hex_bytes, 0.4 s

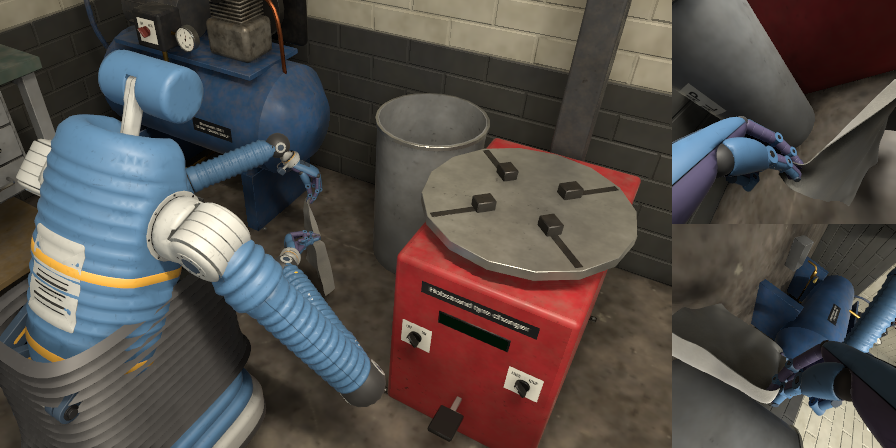R -81 1263 1505, 74 21 64, -65 1 76, 0, tips 8 40 143, 23 40 142, 6 49 146, -9 36 57. L -112 1263 1742, 2 99 -14, -99 0 -14, 0, tips 15 -37 143, 26 -46 144, 7 -43 143, -9 -36 57. Camera 1584, -1 62 78, 100 1 0

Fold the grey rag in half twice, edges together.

80382F8596915487EFFEB80080080080080080080080080080080080079C7D1803800800800FFF800800800800800800800800800800800800
